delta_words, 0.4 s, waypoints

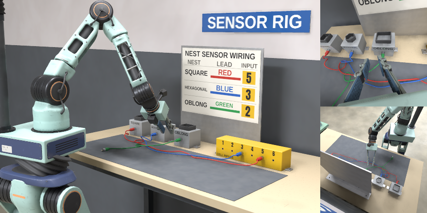R 26 428 1853, 32 67 67, 91 -2 -41, 30. Base. Camera 517, 0 17 98, 100 0 0

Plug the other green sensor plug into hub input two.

R left 37 up 2 tipnear 3 ccw 25 tipleft 1
